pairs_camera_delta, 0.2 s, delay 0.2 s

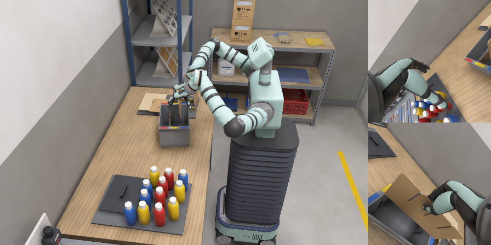R -30 -145 1889, 1 83 56, -100 1 0, 0, tips 12 33 104, 17 44 105, 4 44 106. L -20 -77 1584, 1 80 60, 99 7 -11, 81, tips 13 10 103, 18 -89 104, 3 -90 105. Base. Camera 1307, -1 -80 -60

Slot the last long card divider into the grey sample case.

R: position x=-3 y=+17 z=-1 rotation rx=-0.4 ry=-0.4 rz=-0.2 thumb thumb_x=+2 thumb_y=+12 thumb_z=-5 index index_x=+0 index_y=-9 index_z=-4 middle middle_x=+0 middle_y=-6 middle_z=-3 | L: position x=+0 y=-1 z=+0 rotation rx=+0.1 ry=+0.0 rz=+0.0 | base forward=+0 left=+0 turn_left=+0.0
